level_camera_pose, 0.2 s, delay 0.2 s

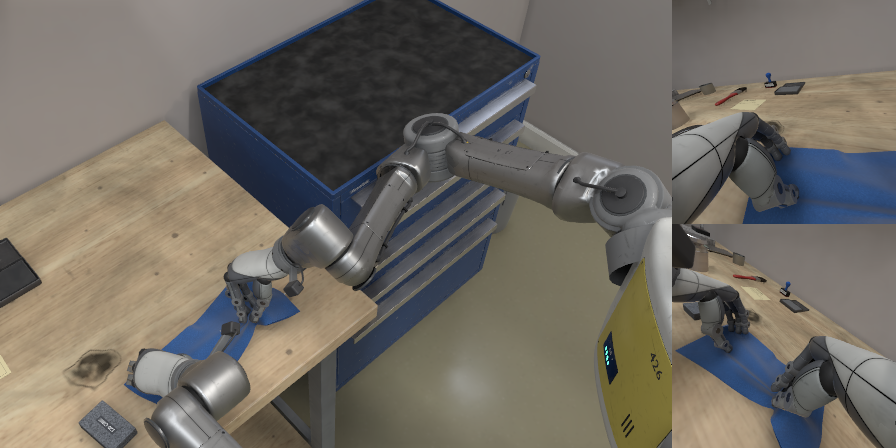R -144 1019 676, -9 98 -19, -94 -2 35, 0, tips 17 39 135, 27 54 136, 7 56 137, -11 51 131. L -264 1044 578, -2 91 42, 98 10 -17, 44, tips 14 -20 134, 25 -80 135, 7 -81 135, -11 -81 131. Camera 1964, 1 76 65, 100 -1 0
R464755419491598481406498535000t500500500i500500500m500500500r500500500 L434761395498591542598510483044t500500500i500500500m500500500r500500500

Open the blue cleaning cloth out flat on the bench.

R466753421491598482406498535000t501506498i499496499m500497499r500501501 L434762394498591542598510483043t500499501m501500500r500499500
